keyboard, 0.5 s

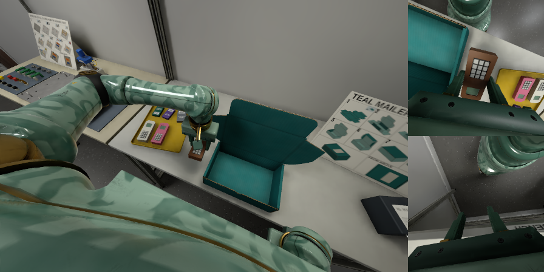R 253 592 -28, 16 99 2, -90 14 42, 50. L -15 449 274, -3 100 -1, -96 -3 29, 49. Base. Head 24 55. Camera 1444, 0 82 57, 100 0 0

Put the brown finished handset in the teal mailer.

L> d115 r20 s61 i1 e4 l2 x10
